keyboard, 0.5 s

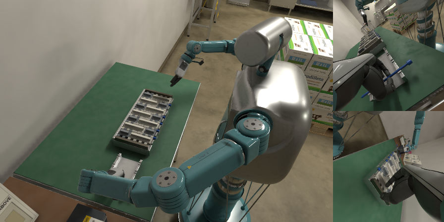R 102 787 1099, -40 91 12, -30 0 -96, 11, tips 16 29 124, 15 65 126, 6 44 74. L -115 891 503, 13 99 -4, -30 0 -95, 0, tips 18 -34 106, 19 -53 108, 6 -43 74. Base. Camera 911, 6 67 74, 100 -8 0

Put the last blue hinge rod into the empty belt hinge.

L> r7 thumb 0 -4 -2 index 1 4 -2 middle 0 1 -6
